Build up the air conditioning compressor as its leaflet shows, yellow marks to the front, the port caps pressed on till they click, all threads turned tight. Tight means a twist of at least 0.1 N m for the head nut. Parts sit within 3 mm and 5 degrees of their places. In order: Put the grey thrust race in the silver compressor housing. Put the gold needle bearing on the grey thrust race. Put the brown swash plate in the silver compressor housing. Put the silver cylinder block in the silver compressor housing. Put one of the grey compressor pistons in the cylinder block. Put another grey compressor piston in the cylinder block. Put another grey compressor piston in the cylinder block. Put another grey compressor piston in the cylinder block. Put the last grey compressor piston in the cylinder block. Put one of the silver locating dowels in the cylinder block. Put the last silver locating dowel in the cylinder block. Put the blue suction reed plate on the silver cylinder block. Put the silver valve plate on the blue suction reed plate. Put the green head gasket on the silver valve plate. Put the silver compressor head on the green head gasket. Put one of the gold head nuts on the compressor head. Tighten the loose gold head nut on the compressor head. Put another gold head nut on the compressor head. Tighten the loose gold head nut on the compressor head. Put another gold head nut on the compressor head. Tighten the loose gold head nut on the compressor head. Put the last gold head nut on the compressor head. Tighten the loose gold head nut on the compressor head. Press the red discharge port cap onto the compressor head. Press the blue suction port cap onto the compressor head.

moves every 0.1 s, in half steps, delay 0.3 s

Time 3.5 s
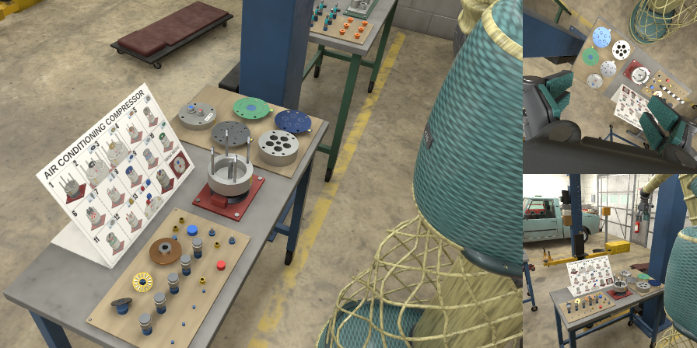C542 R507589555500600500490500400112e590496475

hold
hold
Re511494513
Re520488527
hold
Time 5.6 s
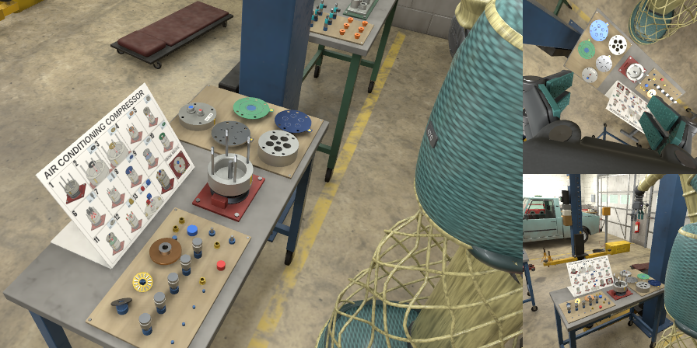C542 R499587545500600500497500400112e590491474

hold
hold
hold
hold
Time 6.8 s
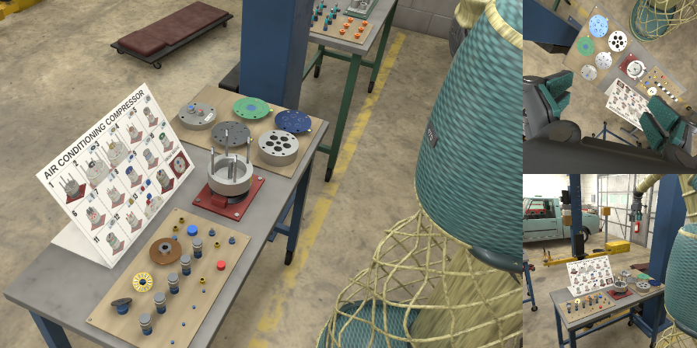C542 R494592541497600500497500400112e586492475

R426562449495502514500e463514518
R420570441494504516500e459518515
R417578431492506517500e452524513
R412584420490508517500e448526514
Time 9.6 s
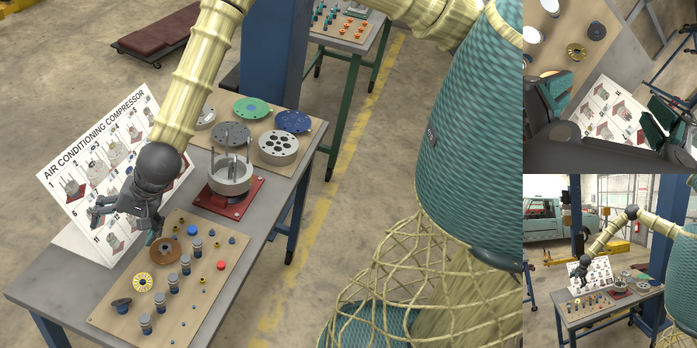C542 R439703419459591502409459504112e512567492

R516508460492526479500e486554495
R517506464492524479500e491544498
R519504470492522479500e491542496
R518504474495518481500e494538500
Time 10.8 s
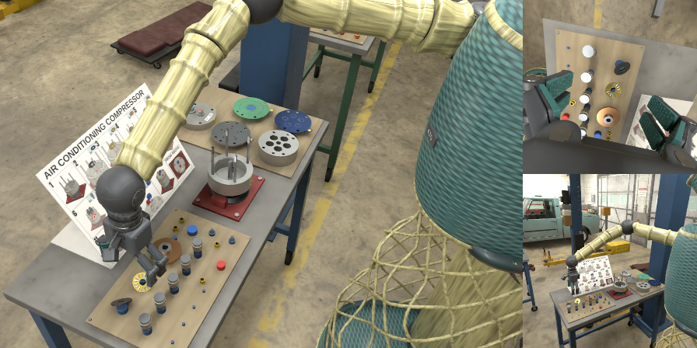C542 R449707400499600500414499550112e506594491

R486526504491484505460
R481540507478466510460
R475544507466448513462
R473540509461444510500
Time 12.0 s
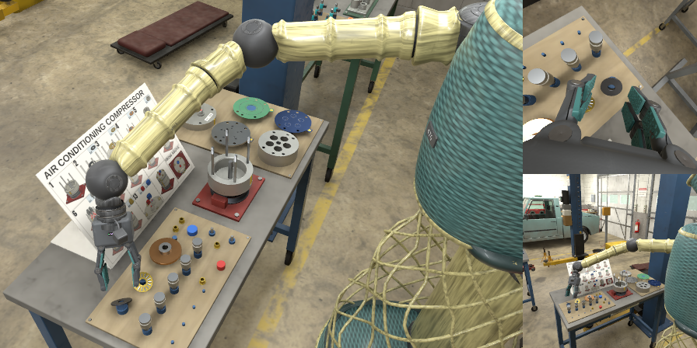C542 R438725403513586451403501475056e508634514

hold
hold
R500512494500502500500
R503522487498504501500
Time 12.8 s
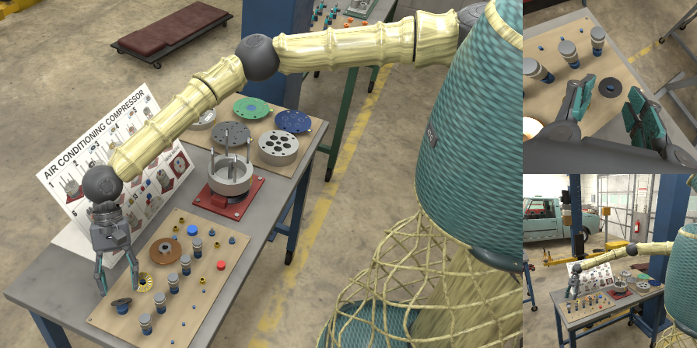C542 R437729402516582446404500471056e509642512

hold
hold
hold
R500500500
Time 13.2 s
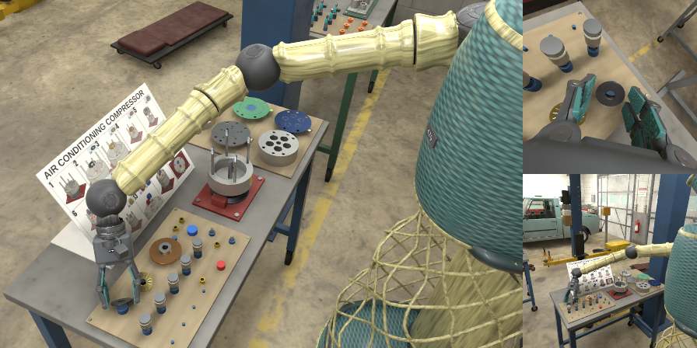C542 R438736398516582445404501474056e510647508

R500500500500500500460
R500500500500500500460
R500500500501500502460
R502500499500500500490
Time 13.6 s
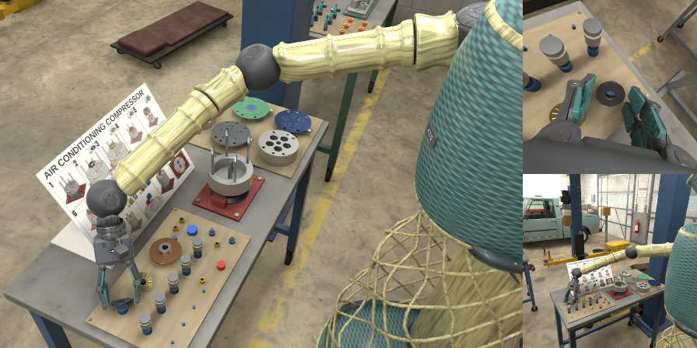C542 R438736398516582445404501474054e510647509

R500500500500500500490
R499500498500500500490
hold
hold
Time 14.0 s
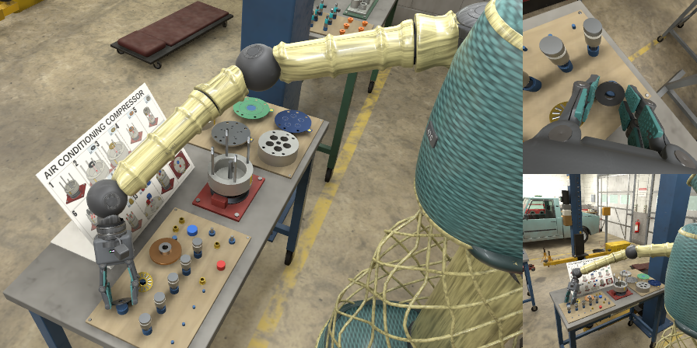C542 R438736398515582445404500474045e510647509

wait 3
R500488506
R500474515
R504452532500502500500
R515436548502504501500
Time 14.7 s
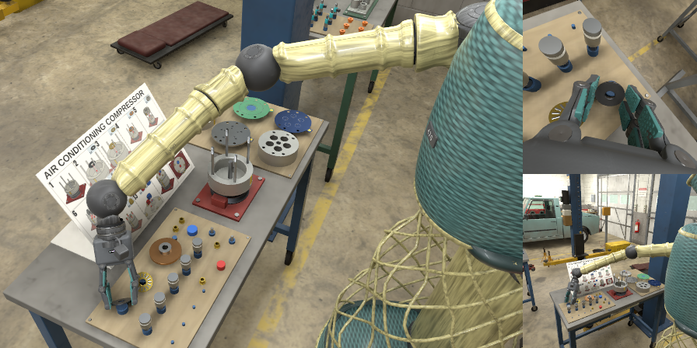C542 R438736398515582445404500474045e510647509

R531426568509510502500
R546424585513516501500e509400609
R554428595516520500500
R560436600518524499500
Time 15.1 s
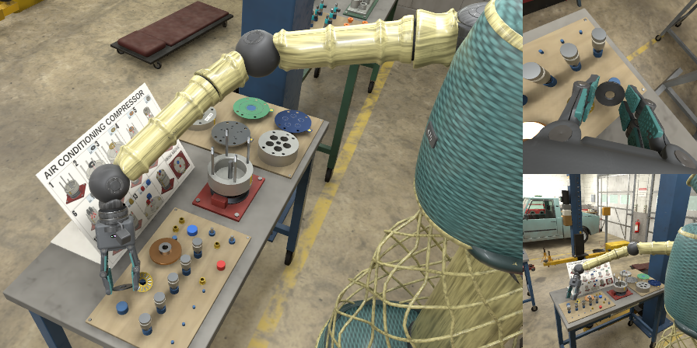C542 R439726404513583445403499476045e510640519

R562444599520524499500
R562446601520524499500
R564448601522526496500
R567450602522526496500
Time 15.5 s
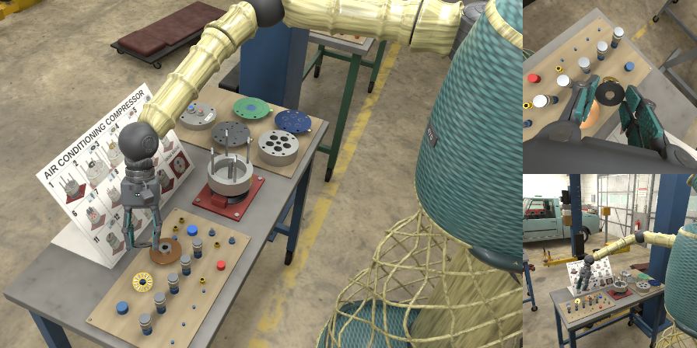C542 R453710427502590455400499494045e515611547

R567452602522526496500
R569456604523526494500
R569458604523526492500
R570460606522526490500
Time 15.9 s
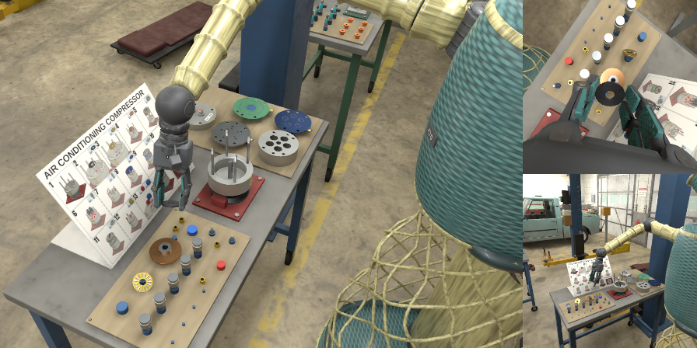C542 R465700447495595468401499512045e522594560

R570462606520526490500
R569466602520526490500
R561472589518524491500
R551480573516518491500
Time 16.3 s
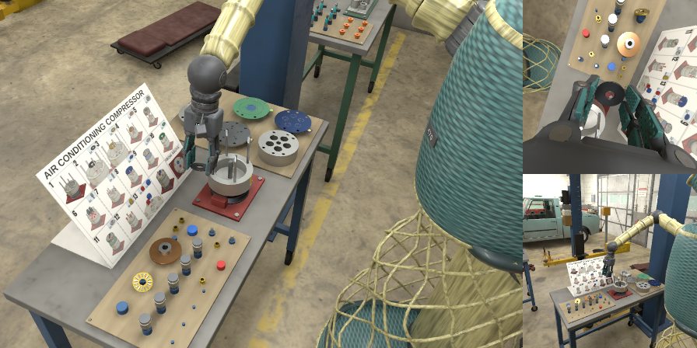C542 R480690470494599484405499531045e535579573

R534490551512512493500
R520498530507508494500
R507500512503504497500
R503500503
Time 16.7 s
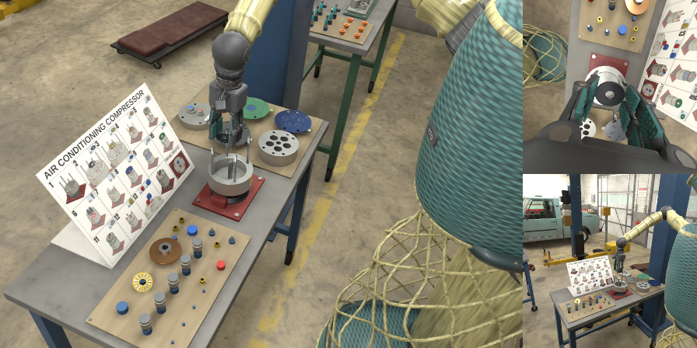C542 R494684490498600497412499547045e547571584

R502500499502500499500
hold
R500502500
R500512500
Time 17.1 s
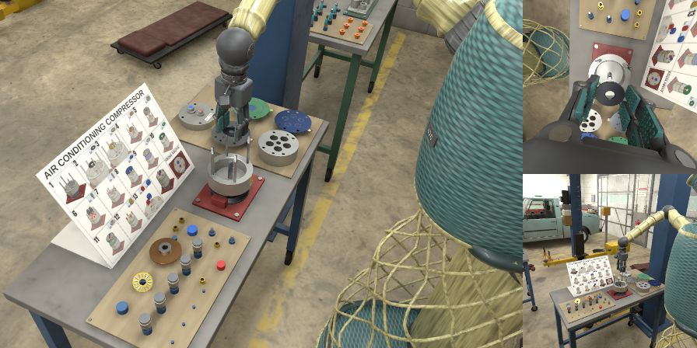C542 R496684494500600500414500550045e549570586

R500526500
R501548502
R499568502500498500500
R499580502e476544494
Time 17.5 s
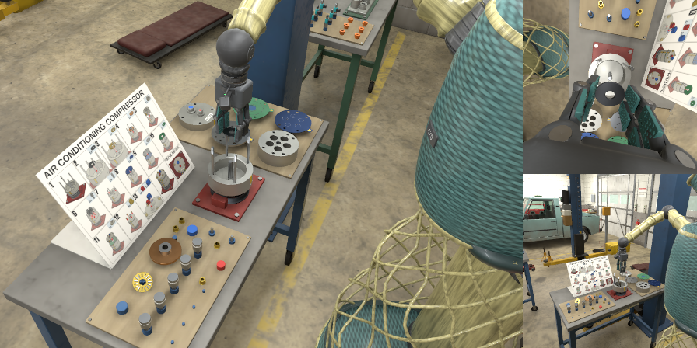C542 R496685494500600500414500550045e549570585

R499580502501498502500
R502570501
R502554499
R502546499
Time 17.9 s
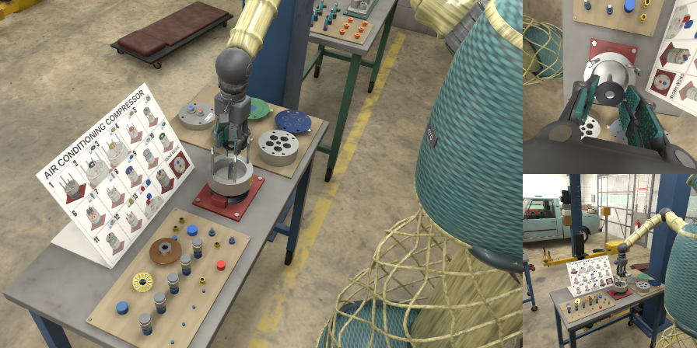C542 R496699494501600500413500549045e544577584

R499546498
R501556504500500500500
R501558504
R501546504
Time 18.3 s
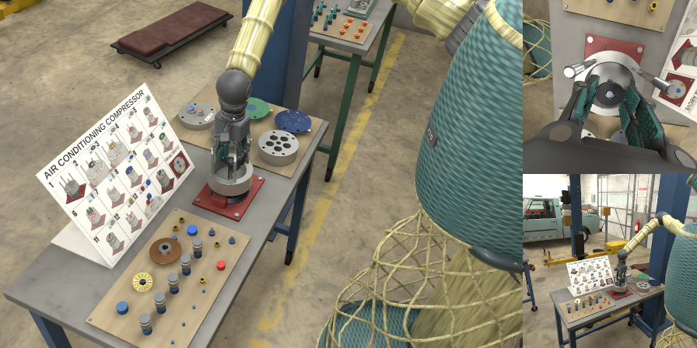C542 R496712494500600500413500549045e540584581

R501528504
R501512504
R501504504
hold
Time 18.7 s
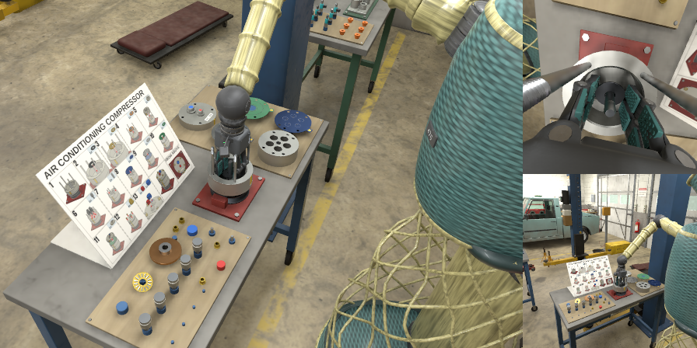C542 R496723494500600499413500549045e536590579

hold
R500500500500500500500
hold
hold
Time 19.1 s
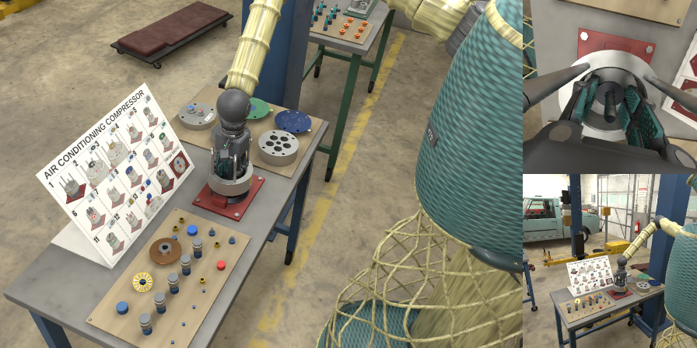C542 R496725494500600500413500549045e536591579

hold
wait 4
R500500500500500500510
R499500498500500500505
hold
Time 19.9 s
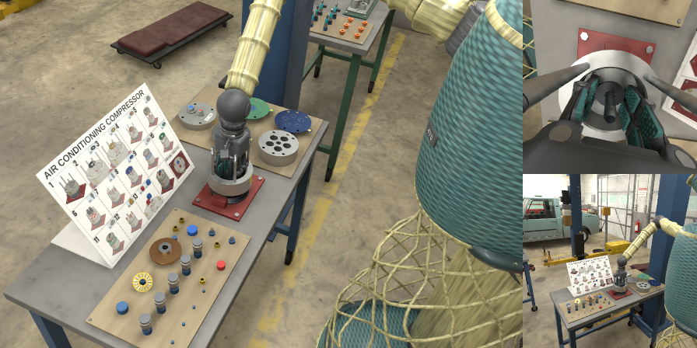C542 R496725494500600499413500549045e536591579

hold
hold
hold
R501484502502500499500
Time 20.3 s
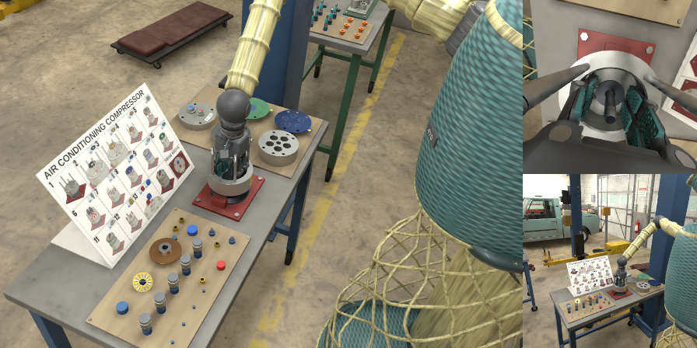C542 R496725494500600499413500549050e535591578

R501464504
R501432502
R500400500
R500380500
R501374498e544440524
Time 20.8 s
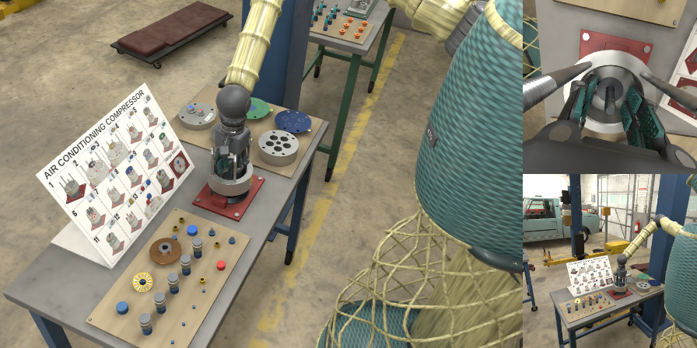C542 R496720494500600500413500549050e536588579

R498372494501498498500
R495374491503494497500
R492380486505492497500
R492392477507490496500
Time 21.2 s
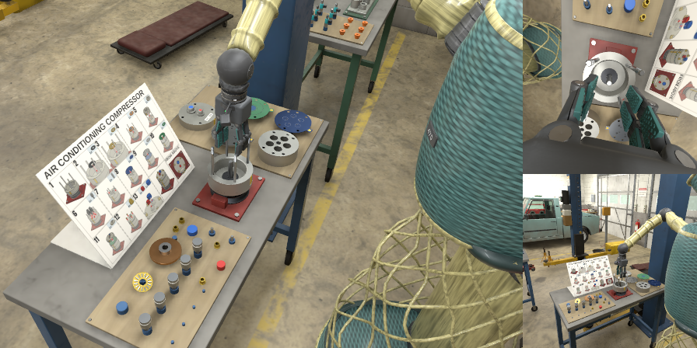C542 R496693494499600500413499549050e545575584

R487422466507490496500
R480454456505490497500
R468480436507488496500
R458496414509486495500
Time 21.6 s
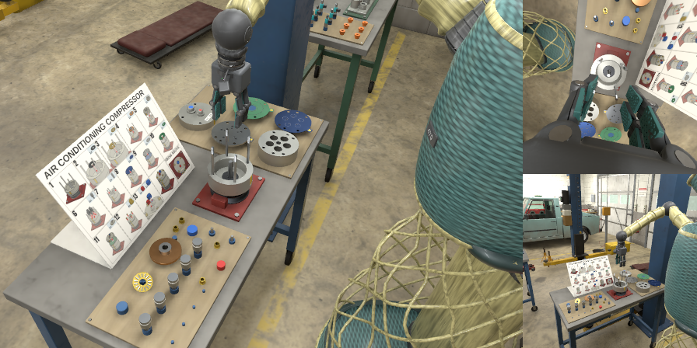C542 R495669491501600504410499543050e550562583

R451500395509484495500
R447500386512484497500e422502380
R446500384512482497500e425510373
R447502386510482497500e436506370
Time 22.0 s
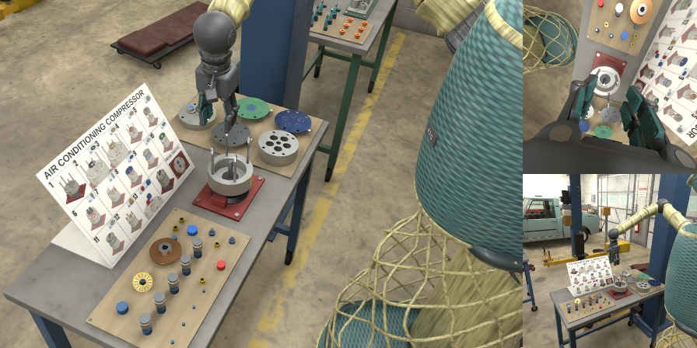C542 R487665476504599510406500534050e540557568

R445502386510482499500e444510368
R444500384511482501500
R446500382511480501500
R445500386513480501500
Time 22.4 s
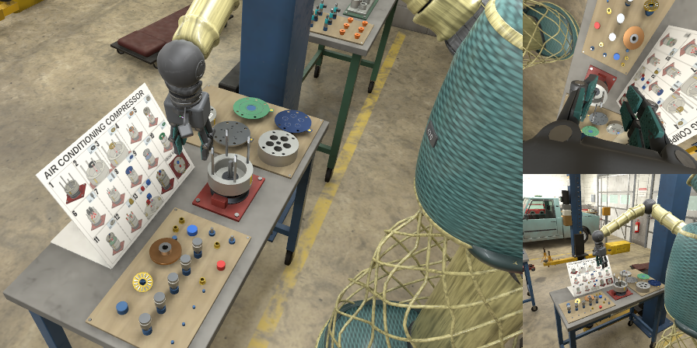C542 R475665450505598519402501521050e524558540

R446500392511482501500
R450500399509484502500
R459502418509486502500
R469506440507490502500
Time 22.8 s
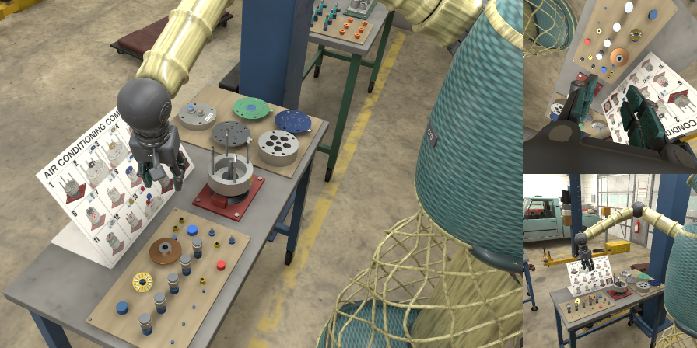C542 R461665422503596529400501505050e513565503

R477528459505490503500
R483556474507488502500
R487592483509486504500
R490616486509482504500
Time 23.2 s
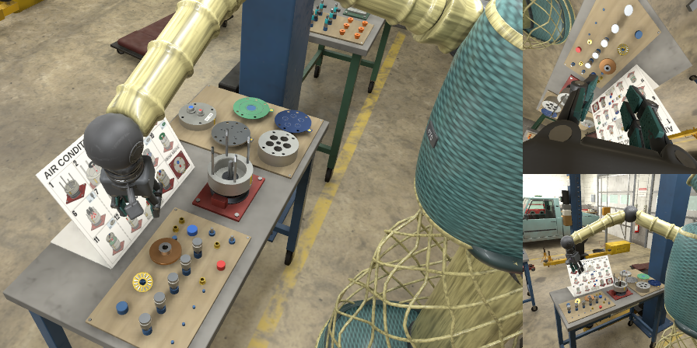C542 R454666408500594534400501497050e511570487

R493626489511482503500
R497626495511482503500
R498626501512480505500
R498624501512482505500
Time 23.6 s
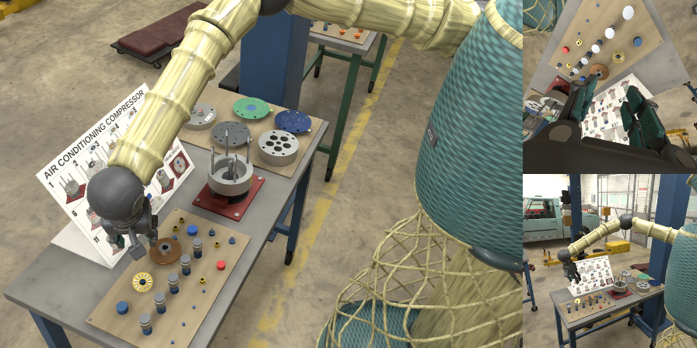C542 R452688403495591540401501486050e509582476

R498608501509484504500
R499588502507486504500
R499560504505490503500
R502538506503494503500
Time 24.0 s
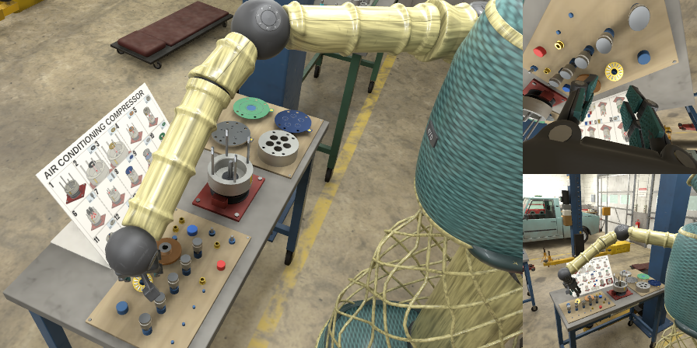C542 R451715402488587547404501473050e509600465

R499516502
hold
hold
R501500502
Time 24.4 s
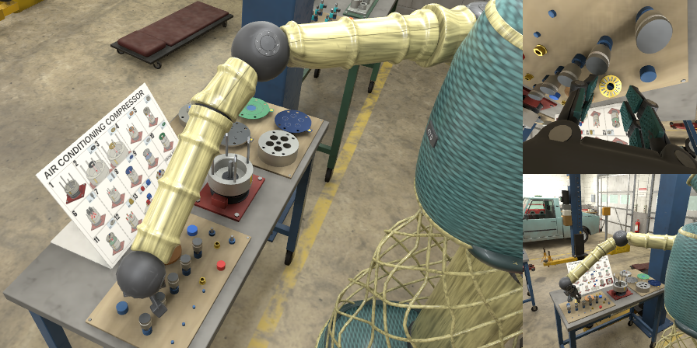C542 R451727403483585549406501467050e509609461

hold
hold
R500500500500500500506
hold
hold
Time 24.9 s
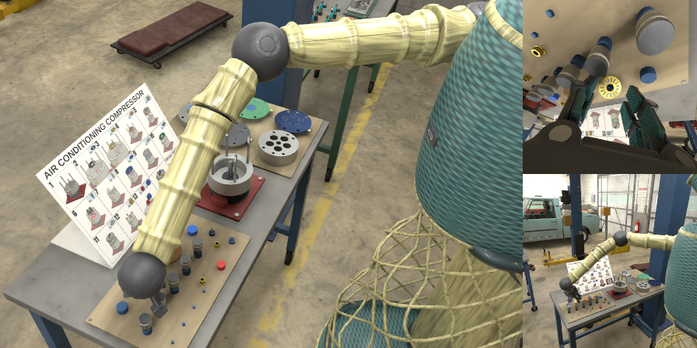C542 R451727403483585549406500467050e509610461

hold
R499504504500502500500
R496512509500506500500
R494524516500508500500
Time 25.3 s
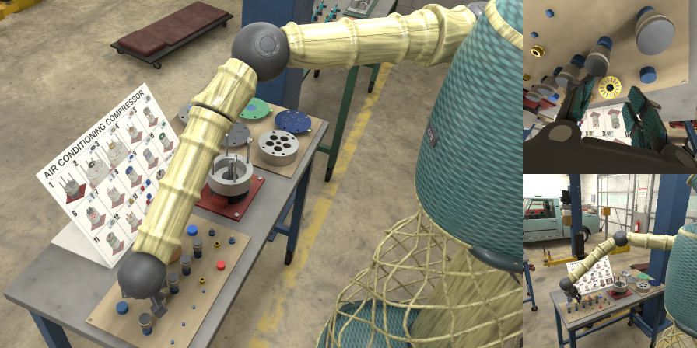C542 R451727403483585549406500467056e509610461

R492534523502510501500
R492534523502508501500e501526498
R495526514e501516498
R498514507e501508502
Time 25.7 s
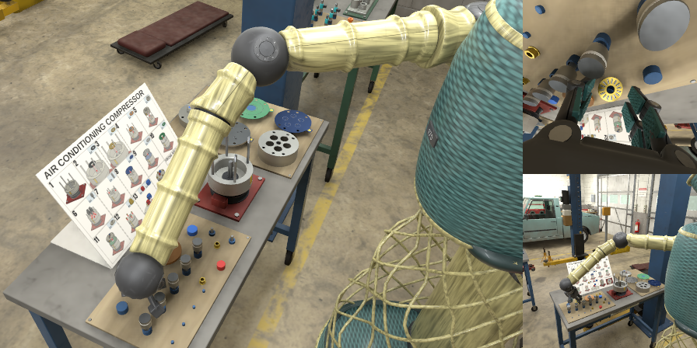C542 R449732406486585551404500473056e509614461

Re501502502
hold
hold
hold
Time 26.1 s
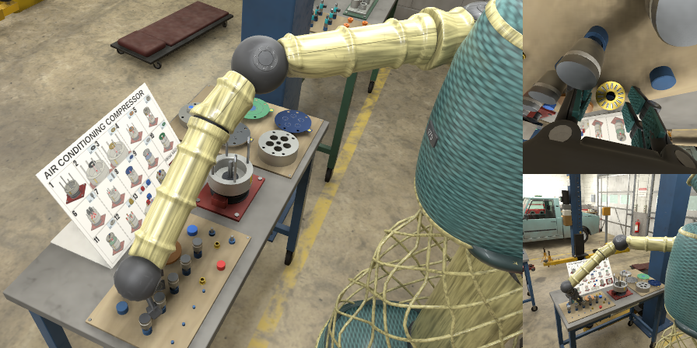C542 R449736408486585551403500474056e509617461

R500498500500500500460
R501498502500500500460
R501500502500500500460
R500500500500500500490
R502500499500500500490
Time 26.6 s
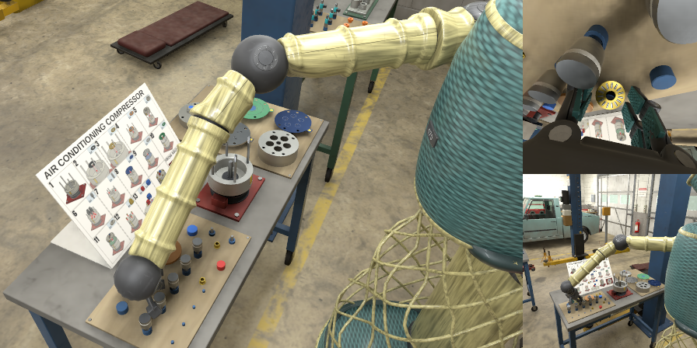C542 R449736408486585551403500474050e509617461

R502500499500500500490
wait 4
R502488493
R505474486
R508460490
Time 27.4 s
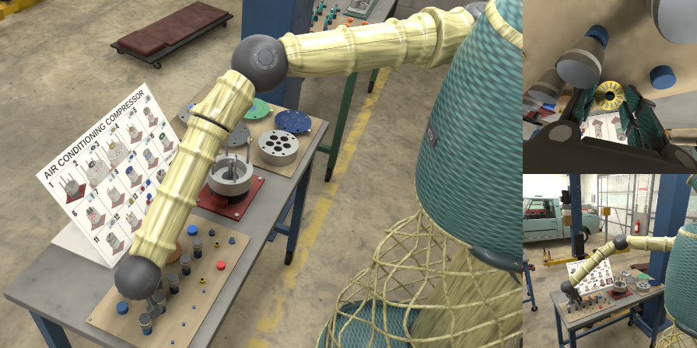C542 R449736408486585551404500474045e509616461

R511452503498504499500
R518440535491512496500
R526430567486520495500
R533426593478530496500
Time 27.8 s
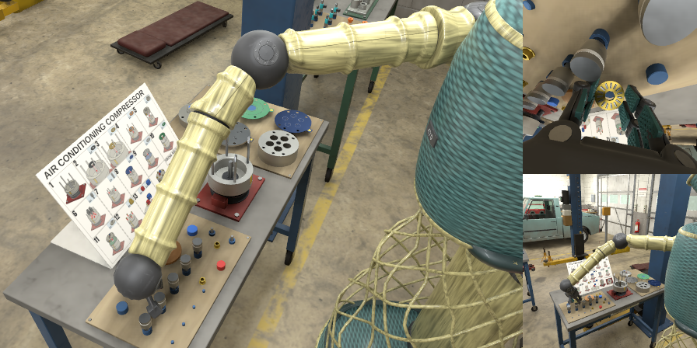C542 R450731407486585551404500474045e509613461

R538430602474538495500
R539436608472540495500
R542442609470542498500e519432671
R542444609471542500500e531440670
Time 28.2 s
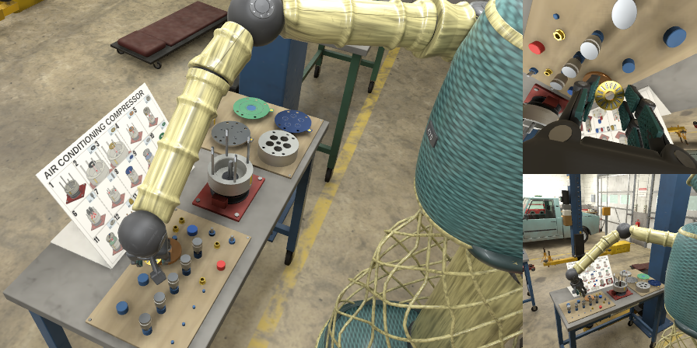C542 R455717419493590543401499488045e506597481

R543446607472538503500
R545452606472538505500
R545456606474538505500
R548458609479532506500
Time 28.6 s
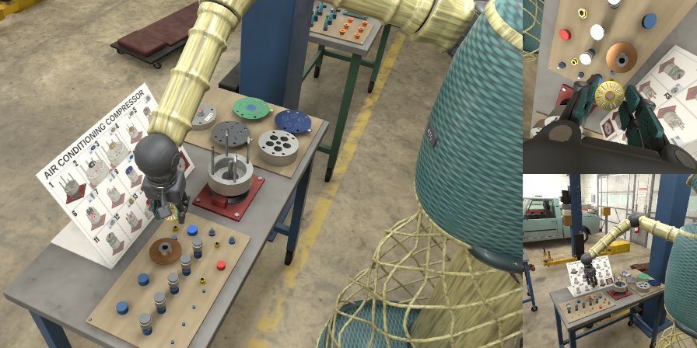C542 R464704442503597523402499518045e510582518

R553460612485524504500
R560466610492514502500
R566472607
R568486592
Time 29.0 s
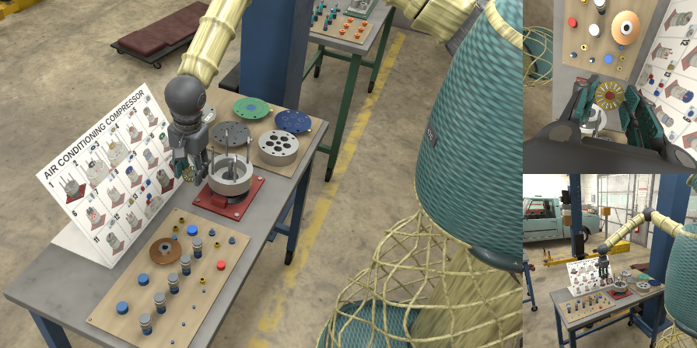C542 R476693469501600502411500545045e528571560

R562496570
R549504543
R534508520
R519508507
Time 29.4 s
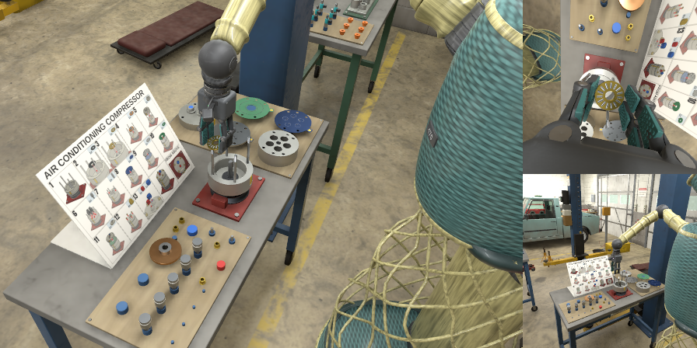C542 R488688488499600499413500549045e542569577

hold
hold
R500512500
R499526498
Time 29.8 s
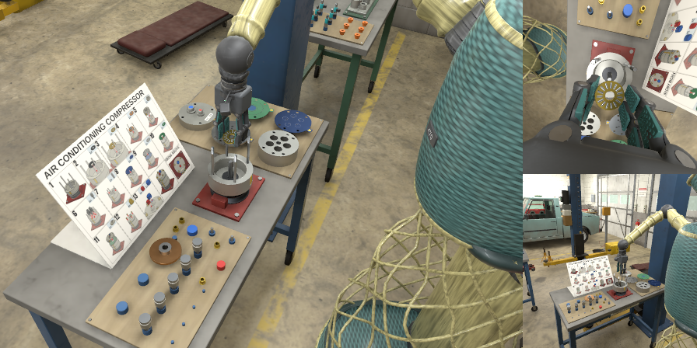C542 R496689495500600500413500549045e547569583

R499548498
R499566498e478536494
R499570498
R500564500
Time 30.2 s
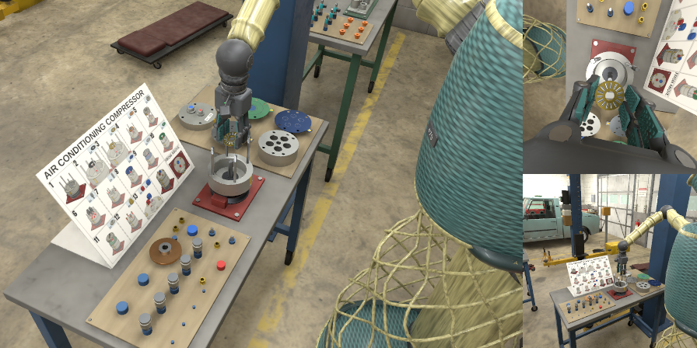C542 R496693495500600500413500549045e545571582

R500548500
R501532498
R501532498
R502542501
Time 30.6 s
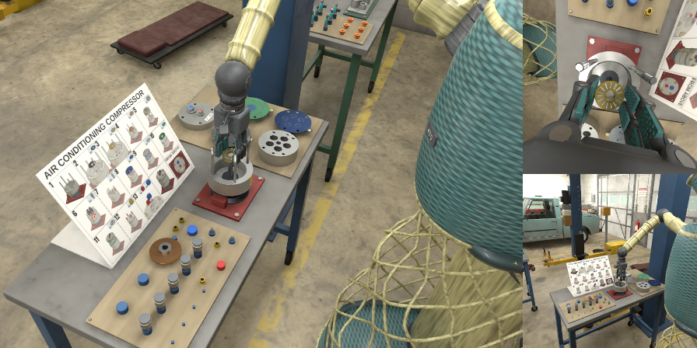C542 R496707495501600500413501549045e541578580

R501550502
R501552502
R501540502
R501526502
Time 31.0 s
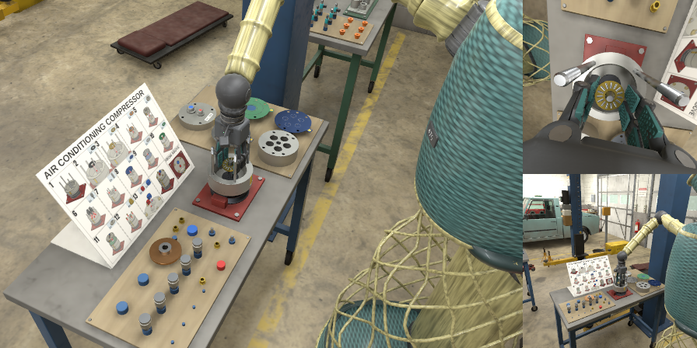C542 R496715494500600500413500548045e538582578

R501514502
hold
hold
hold
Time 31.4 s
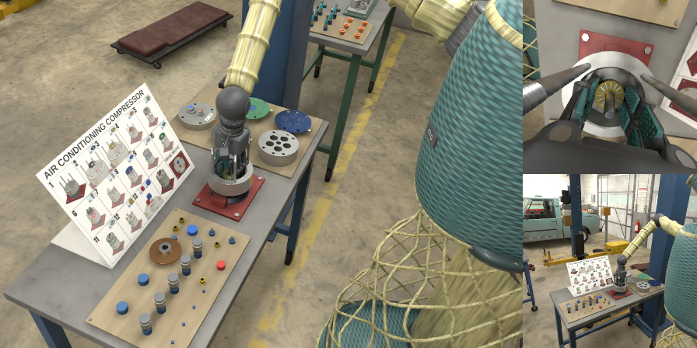C542 R496723494500600500413500549045e535587576

R500500500500500500500
hold
hold
hold
hold
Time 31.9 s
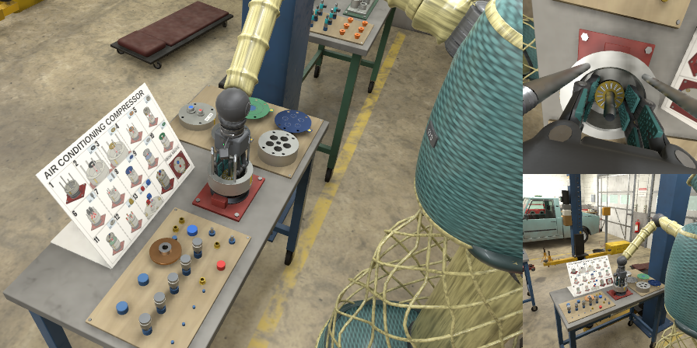C542 R496724494500600499413500549044e535587576

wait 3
R500500500500500500510
R500500500500500500505
hold
hold
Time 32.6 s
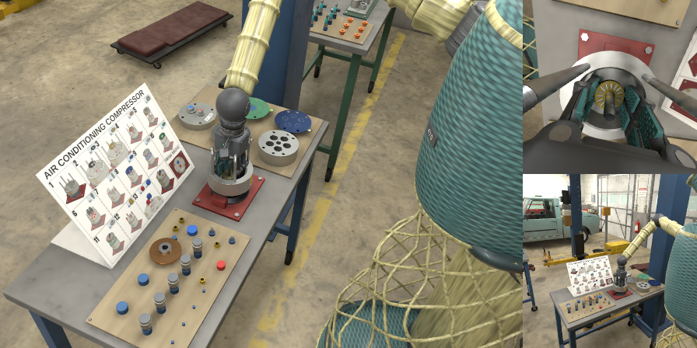C542 R496724494500600499413500549045e535587576

hold
hold
R500484500
R501466502502500499500
R501436502
